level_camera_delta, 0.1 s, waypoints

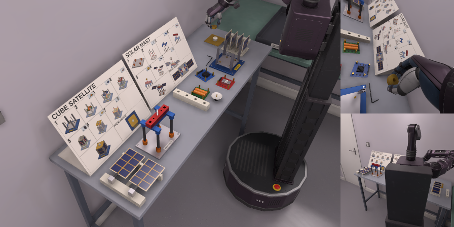R 220 859 1479, 2 100 0, -98 2 -22, 22, tips 13 15 105, 20 50 106, 6 49 105, -8 36 47, -18 35 43. Base. Camera 1099, 0 71 70, 100 0 0

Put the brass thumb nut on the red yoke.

R499500499500501499485t501514498i498491497m500496498r500499501l501499501 B520571519
